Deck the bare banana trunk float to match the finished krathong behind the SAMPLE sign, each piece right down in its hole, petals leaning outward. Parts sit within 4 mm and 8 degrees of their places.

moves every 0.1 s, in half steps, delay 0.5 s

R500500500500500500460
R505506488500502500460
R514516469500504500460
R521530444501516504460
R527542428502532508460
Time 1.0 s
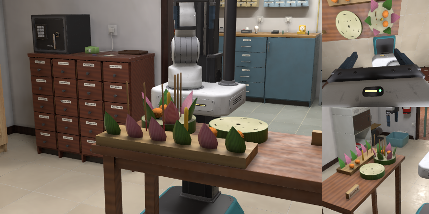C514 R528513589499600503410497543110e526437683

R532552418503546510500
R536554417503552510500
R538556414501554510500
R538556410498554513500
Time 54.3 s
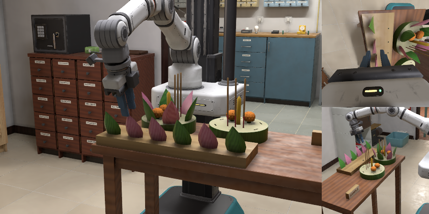C514 R479571526518593533540463584028e499493593

hold
hold
hold
hold
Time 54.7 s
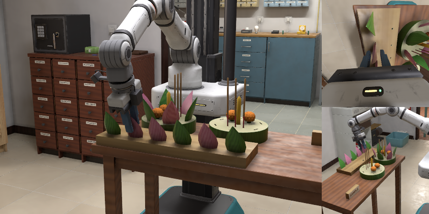C514 R480583529518593532540463584028e499493593

R500496500
R500484500
R502468501
R507452504500498500500
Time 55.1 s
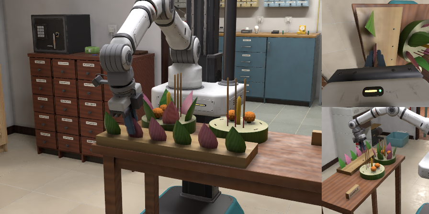C514 R480584530518593532540463584010e499492593

R517446508498490499500
R534440515490472495500
R550436523485454490500
R555440526480442489500
R553450524480436489500
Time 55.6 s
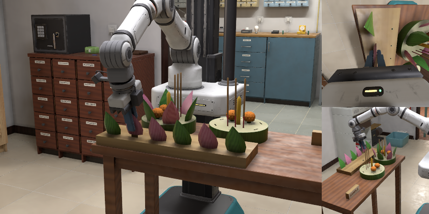C514 R481579530518593532540463584010e500489595

R553458524481434491500
R554462528481434493500
R558466529482434495500
R561470530482432495500
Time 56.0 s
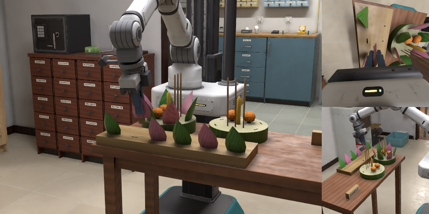C514 R489566533515595528516470594010e506474603

R563474532484432496500
R564478534485434498500
R566482533485434500500
R568486532486432502500
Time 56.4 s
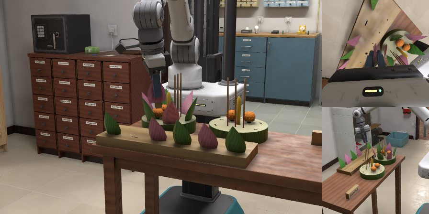C514 R501557538509598519467484593010e515461615

R568490532487432504500
R568494532487432506500
R568498532488434508500
R570504532488434510500
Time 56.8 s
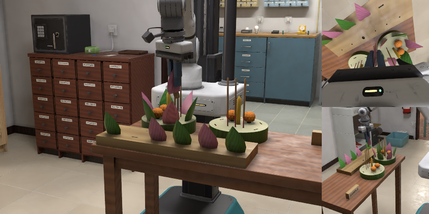C514 R515552544503599510425496566010e522452627

R570510534491432511500
R568512532491432511500
R565516529491434513500
R563522530492434515500
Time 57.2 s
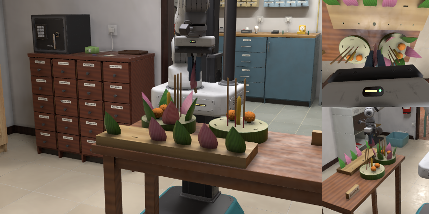C514 R531550551496600499402497521010e528446638

R561528530492434517500
R558530529493434519500
R560536528493436521500
R560544526495438520500
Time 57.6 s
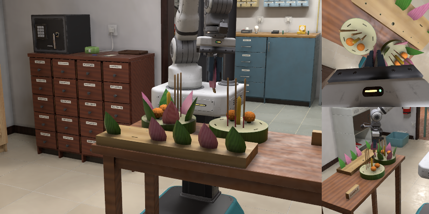C514 R546552558491599488405488471010e534444645

R553554524496452516500
R542560521497470511500
R525552514499484504500
R510538505
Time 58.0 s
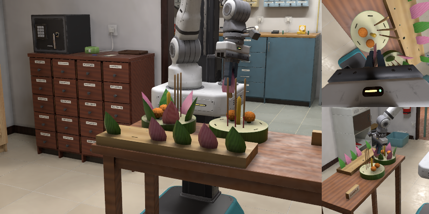C514 R560559565486596477433473431010e539443647

R498520501
R498506501
hold
R500498500
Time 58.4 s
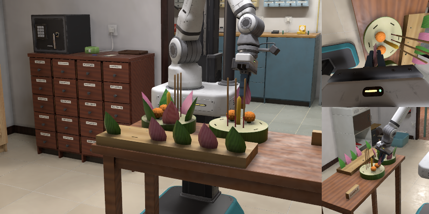C514 R570571570483594470461465415010e546446643

hold
hold
R500502500
R500504500
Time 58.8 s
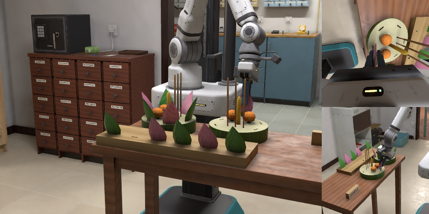C514 R571574570484594470462466414010e547447641

R500508500
R500508500
R500510500
R500510500
R500510500
R500510500
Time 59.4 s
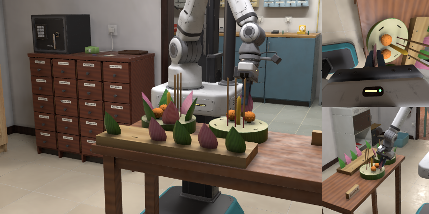C514 R571575570484594470462466414010e547448640

R500510500
R500510500
R500510500
R500512500
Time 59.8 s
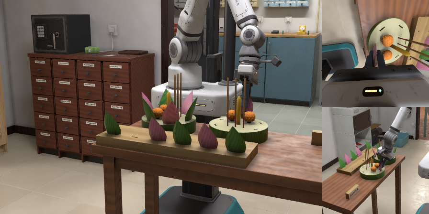C514 R571577570484594470462466414010e548448639

R500508500
hold
R500500500
hold
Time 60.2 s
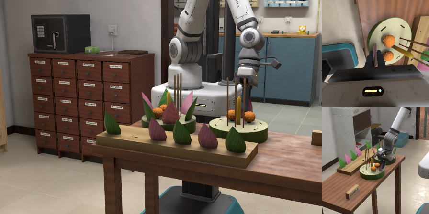C514 R571579570484594470462466414010e549449638

hold
hold
hold
R500500500500500500508
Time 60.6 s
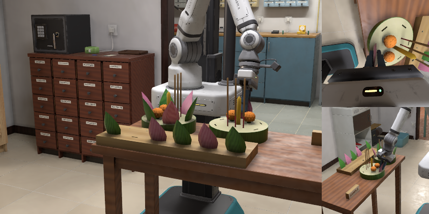C514 R571581570484594470462466414010e549450637

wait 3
R501490504
R503470512
R507452517
R508442521
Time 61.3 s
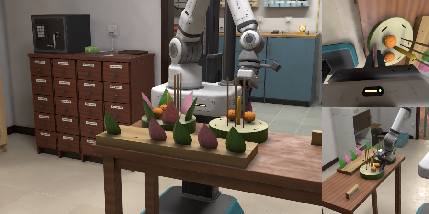C514 R571581570484594470462466414017e549450637

R506442519
R500444515
R484450503502500499510
R456458486504500499500
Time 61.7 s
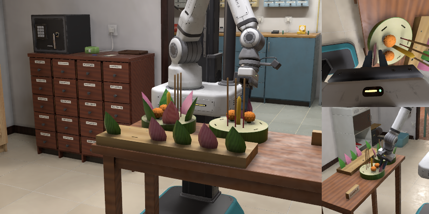C514 R571576572484594469462466414018e547447642

R430468472507500496500
R413474465513502494500
R405478461517502493500
R404482457517500493500
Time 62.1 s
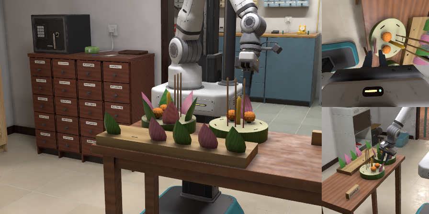C514 R572564575484594469462466414018e542443651

R404486457517500493500
R406488456517500493500
R406490456515500494500
R405492459515500496500
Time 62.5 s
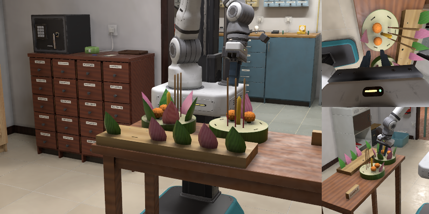C514 R556557569488596477460474412028e535442651

R405492459517502495500
R406494456517502493500
R406496454517500493500
R404496455515500494500
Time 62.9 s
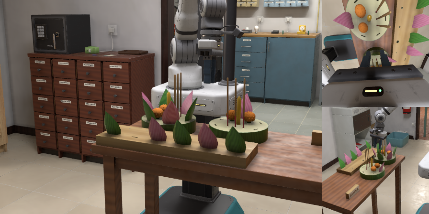C514 R536554560494599489459488410028e528444642

R404498455515502494500
R404502457517502493500
R404506457517500493500
R404510457515500494500
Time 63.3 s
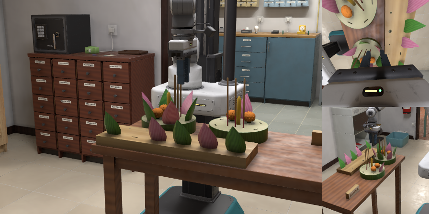C514 R515552551499600502458501409028e520451629

R405512459515500496500
R403516461517500495500
R409528466515500494500
R422542475509502495500
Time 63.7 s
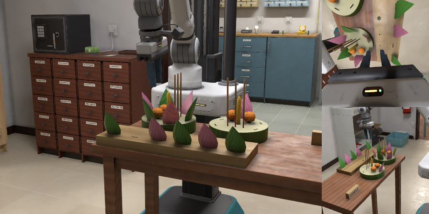C514 R494552541505599514458515411028e508463615

R446548486506500498500
R477546500
R498534507
R502514508
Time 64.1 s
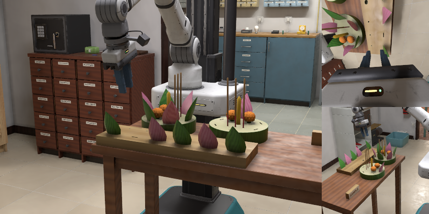C514 R473555533510596526459528413028e495483600

R501502502
hold
hold
R505522509500502500500
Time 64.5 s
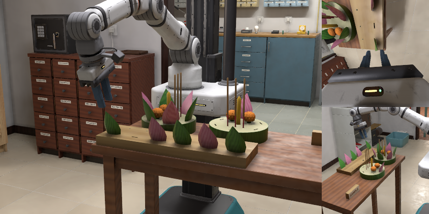C514 R464565531512595530460532414028e490493597

R506544519
R507558523
R507558523
R509552518
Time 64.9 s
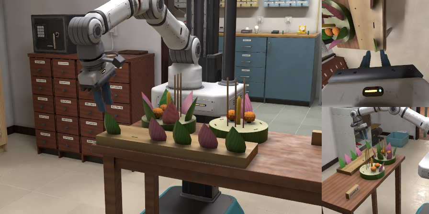C514 R464566531512595530460532414028e490492597

R508538514498500501480
R504520507
R501506502500500500500
R500500500
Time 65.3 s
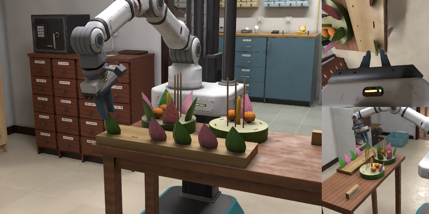C514 R465576535512595530459532415028e490490598

hold
hold
R501496502
R500484500
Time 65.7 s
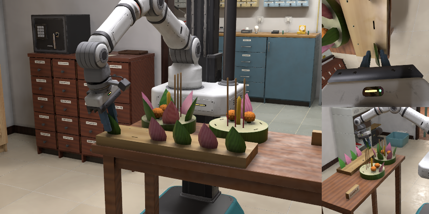C514 R467582538512595529459531414018e490490598

R502470499
R510454499500502500500
R522444498499508502500
R543434498496526507500
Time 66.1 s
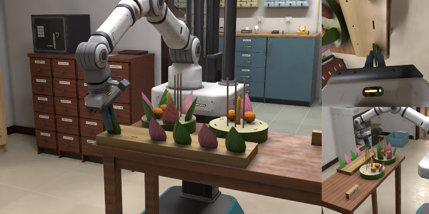C514 R467582537512595529459531414010e490490598

R565428500495544512500
R583430505493556512500
R590436509493562512500
R596444514493566510500
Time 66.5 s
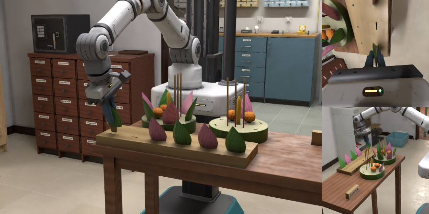C514 R469574537512595529456531416010e492485600

R599452519492568509500
R601460525493568506500
R604468528493568504500
R603480533494568500500
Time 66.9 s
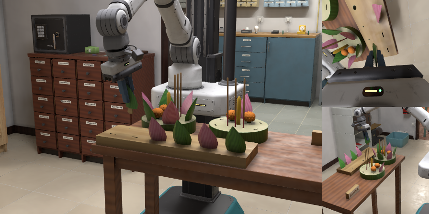C514 R485559537512597519425522438010e502469609

R601490540493568498500
R596502545493568496500
R595514547494568493500
R591528549495568491500
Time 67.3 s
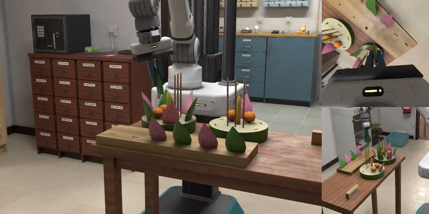C514 R506551541513599507403514482010e514455623

R586538552495566489500
R579546556494566487500
R567554560494562487500
R552560551495546489500
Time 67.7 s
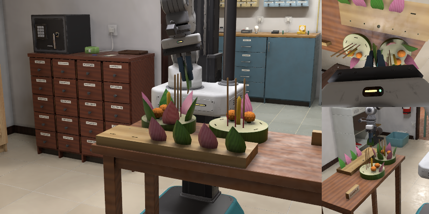C514 R527551550516599494406517531010e523446638

R541560540498528492500
R523550522
R509538508499502498500
R501520502499500498500
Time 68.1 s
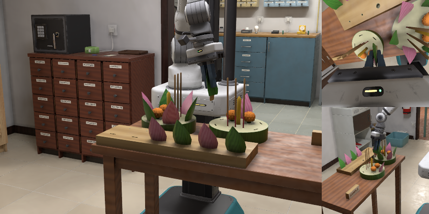C514 R544561562518597481433526570010e528443647

hold
hold
hold
R499500498
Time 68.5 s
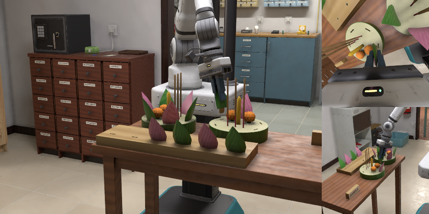C514 R549572568518596478444529578010e531444644

hold
R501504498
R501506498
R502508499
R500508500
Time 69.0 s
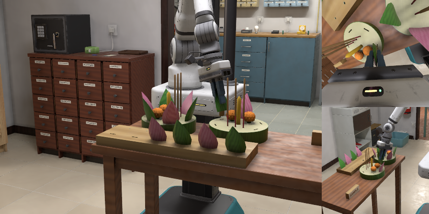C514 R549573568519596478444529578010e531444643

R500508500
R500508500
R500508500
R500510500
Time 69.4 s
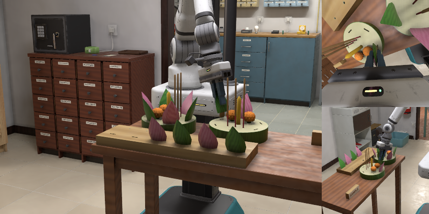C514 R549574567519596478444529578010e531445642

R500510500
R500512500
R500510500
R500510500
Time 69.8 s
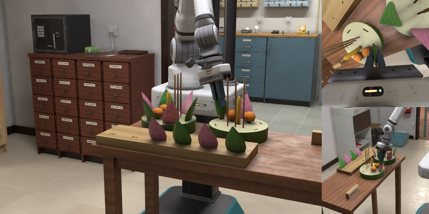C514 R549576567519596478444529578010e531445640

R500512500
R500510500
hold
R500500500
